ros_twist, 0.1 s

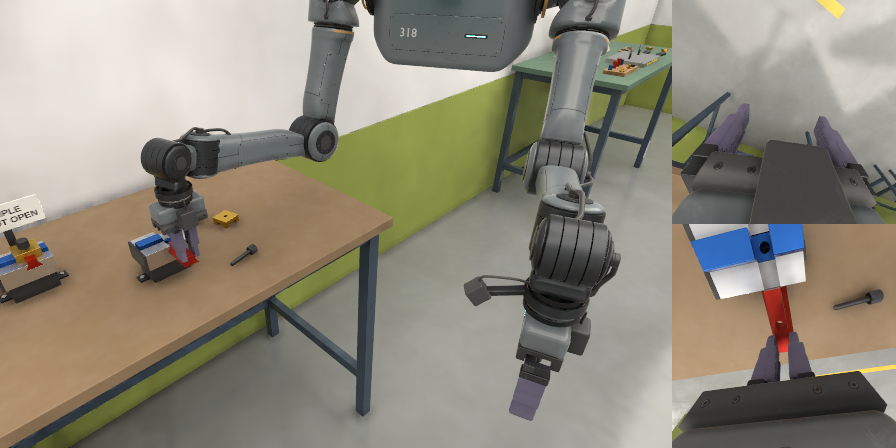R 465 -416 96, 0 0 -100, -91 42 0, 17. L 593 243 146, 0 0 -100, 100 -8 0, 94. Base. Camera 1064 158 644, -79 -32 -53, -37 93 -1

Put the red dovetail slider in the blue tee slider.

right_twist: {linear: {x: 0.001, y: -0.014, z: 0.002}, angular: {x: 0.00, y: 0.00, z: 0.00}}
right_gripper: {position: 0.000}
left_twist: {linear: {x: 0.000, y: 0.000, z: 0.000}, angular: {x: 0.00, y: 0.00, z: 0.00}}
left_gripper: {position: 0.094}
cmd_vel: {linear: {x: 0.000, y: 0.000}, angular: {z: 0.00}}
